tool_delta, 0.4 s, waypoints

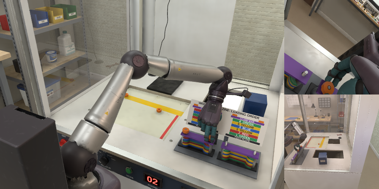R 270 605 753, 0 100 0, -46 0 -89, 18, tips 14 29 124, 24 63 125, 6 63 124, -10 43 56, -22 42 51. Base. Camera 693, 0 49 87, 100 -1 0

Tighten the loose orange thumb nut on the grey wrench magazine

R502501501501500458510t499494500i500505500m500506501r500500500l500500500
